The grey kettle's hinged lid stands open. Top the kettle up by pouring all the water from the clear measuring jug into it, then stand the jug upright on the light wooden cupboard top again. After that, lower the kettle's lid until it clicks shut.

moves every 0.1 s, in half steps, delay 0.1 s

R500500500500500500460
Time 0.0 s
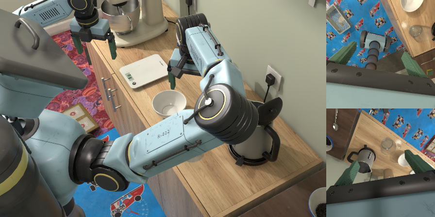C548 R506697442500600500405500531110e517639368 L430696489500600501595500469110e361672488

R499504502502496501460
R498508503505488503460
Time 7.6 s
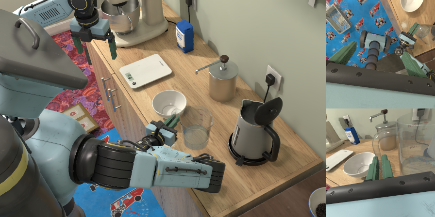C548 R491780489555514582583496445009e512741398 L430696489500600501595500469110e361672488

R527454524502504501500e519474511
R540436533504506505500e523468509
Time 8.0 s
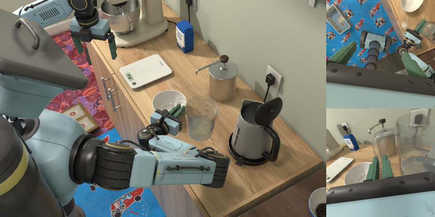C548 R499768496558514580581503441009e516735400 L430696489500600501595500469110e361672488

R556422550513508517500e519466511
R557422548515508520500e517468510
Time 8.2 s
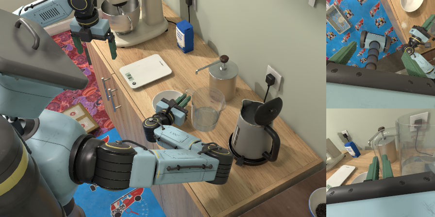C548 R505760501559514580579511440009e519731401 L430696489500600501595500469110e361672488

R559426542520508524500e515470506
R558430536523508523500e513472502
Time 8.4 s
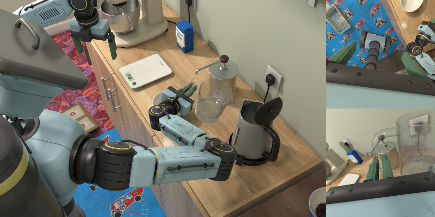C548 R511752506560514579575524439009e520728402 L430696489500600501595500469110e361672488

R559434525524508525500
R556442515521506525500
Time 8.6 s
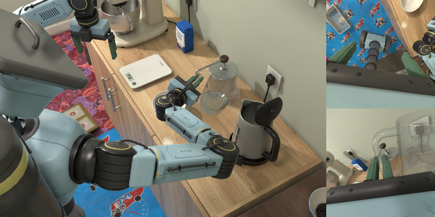C548 R518744509561513578570537439009e522725401 L430696489500600501595500468110e361671488

R551452504521504525500
R547456497523504523500
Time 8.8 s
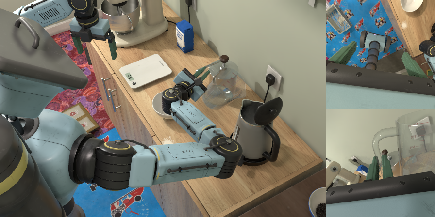C548 R524739510561512579565549442009e523723400 L430696489500600501595500469110e361672489

R538464488521502522500
R533468484519502521500
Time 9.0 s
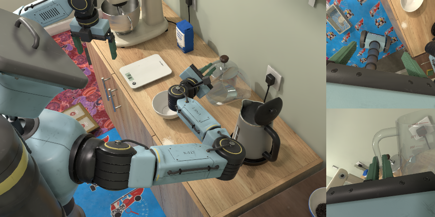C548 R528735509560511579559560446009e525722397 L430696489500600500595500469110e361672489

R527474483519502518500
R520480485517500517500
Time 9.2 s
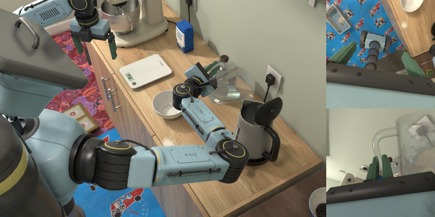C548 R531732507560510579554569451009e526721394 L430696489500600500595500469110e361672489

R515482486514500515500
R513484489511500513500
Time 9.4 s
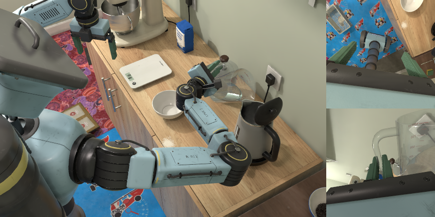C548 R534730505559509580548576456009e527720391 L430696489500600500595500469110e361672489

R510484490512500511500
R510486490512500511500
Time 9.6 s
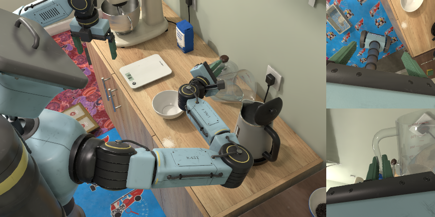C548 R534729505559509581545579459009e528719390 L430696489500600500595500469110e361672489

R511486488512500511500
R513486489511500513500
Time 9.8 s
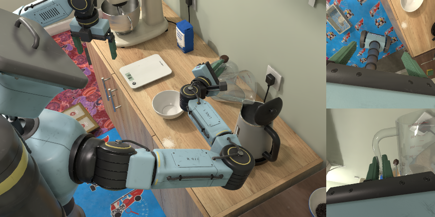C548 R536727503558507581542583463009e528719388 L430696489500600500595500469110e361672489

R513486489509500511500
R511486488510502510500
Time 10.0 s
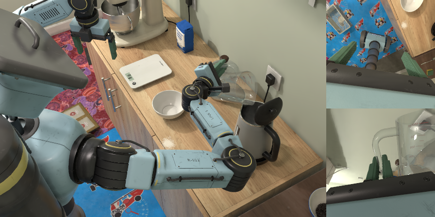C548 R537726502558507581537586466009e529718386 L430696489500600501595500469110e361672489

R511488488512500511500
R514486488511500513500
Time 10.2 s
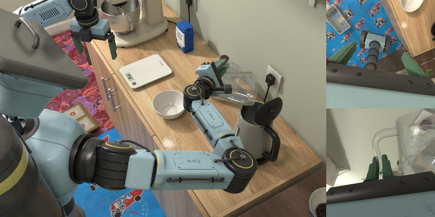C548 R538725501558506582533589470009e529718385 L430696489500600500595500469110e361672489

R515484486509500511500
R512484487510500510500
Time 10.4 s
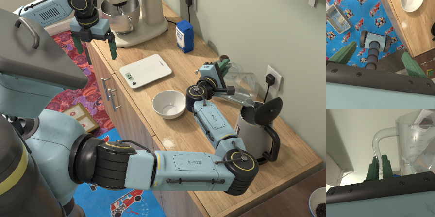C548 R540723500557506582529592473009e530717383 L430696489500600501595500469110e361672489

R514482488512500511500
R514482488512500511500
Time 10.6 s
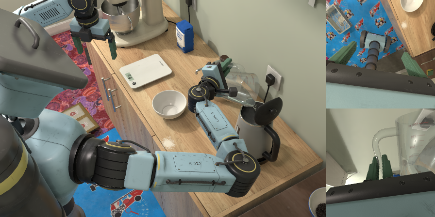C548 R541722498557505582525594477009e530716381 L430696489500600500595500469110e361672489

R515482486512502511500
R516484484511502513500
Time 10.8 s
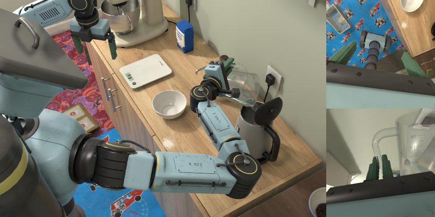C548 R543720497557503582521596482009e531715379 L430696489500600500595500469110e361672489

R516486484511500513500
R519484484512500511500
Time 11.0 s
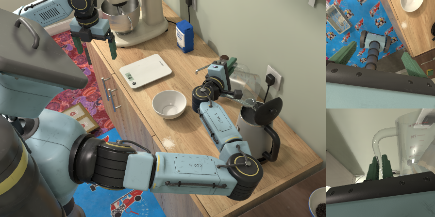C548 R545718495557503582515598486009e531713377 L430696489500600500595500469110e361672489

R519484484510500510500
R517486483511500513500
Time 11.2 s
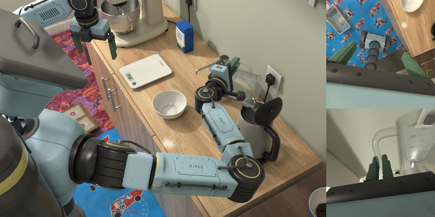C548 R547717493557502582511599490009e532712375 L430696489500600501595500469110e361672489

R518488481512500514500
R521488481512500514500
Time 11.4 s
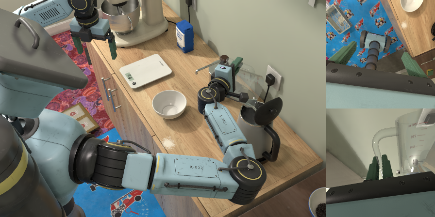C548 R549715491557501582506600494009e532710373 L430696489500600500595500469110e361672489

R521488481514500515500
R521488481514500515500
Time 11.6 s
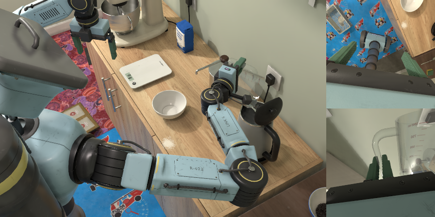C548 R552714489557500582500600500009e532709370 L430696489500600501595500469110e361672489

R516492484510500510500
R511494488505502506500
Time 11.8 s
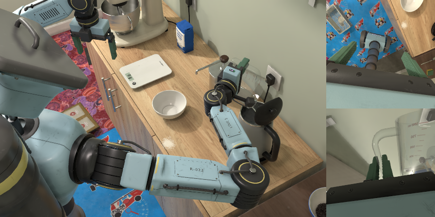C548 R553713487556499583496600504009e533707368 L430696489500600501595500469110e361672489

hold
R501500498502500501500
